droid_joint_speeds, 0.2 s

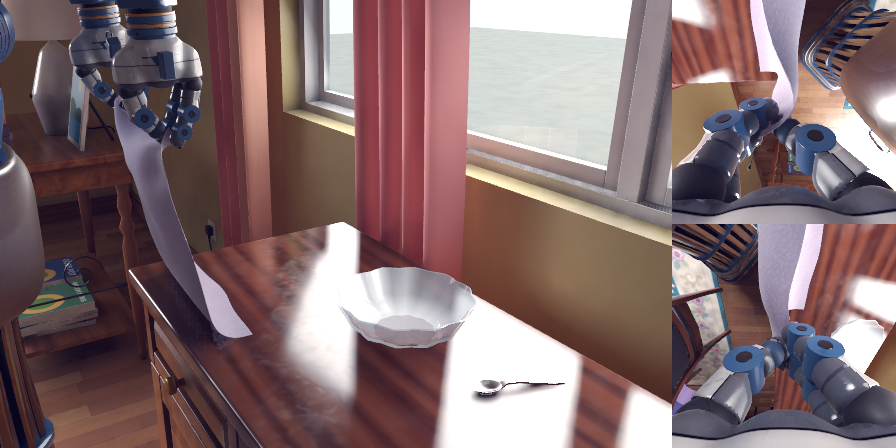R joints 68 -17 -16 140 -5 35 -38, 89 -450 306, 3 -2 -100, 71 -70 4, 0, tips 0 -5 114, 15 7 119, -16 9 119. L joints -45 57 35 96 -47 60 57, 260 -276 307, 5 -6 -100, -70 71 -8, 0, tips 0 -1 112, 17 -14 116, -15 -33 116. Torso joints 247. Camera -658 -856 483, 91 22 -35, 23 -97 0

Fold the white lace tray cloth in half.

[-0.10, -0.44, -0.05, -0.14, -0.05, 0.47, 0.00, 1.00, 0.000, 0.000, 0.000, 0.000, 0.000, 0.000, 0.000, 0.000, 0.000, -0.01, -0.19, 0.13, -0.14, 0.18, 0.29, -0.13, 1.00, 0.000, 0.000, 0.000, 0.000, 0.000, 0.000, 0.000, 0.000, 0.000, -0.001]
